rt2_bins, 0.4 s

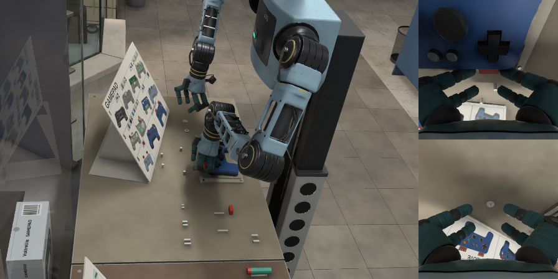R 264 -248 51, 15 9 -98, -51 86 0, 44, tips 19 -30 114, 19 30 114, -19 30 114, -19 -30 114. L 257 47 15, 21 0 -98, 0 100 0, 33, tips 19 24 109, 19 -25 110, -19 -23 108, -19 23 108. Base. Camera 520 1326 1069, -18 -79 -58, -98 13 12

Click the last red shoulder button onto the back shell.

0 128 128 128 128 128 128 154 128 128 128 128 128 128 128 128 128 128 128 128 128 128 140 128 128 128 179 128 128 128 128 129 129 128 128 128 128 128 128 128 128 128
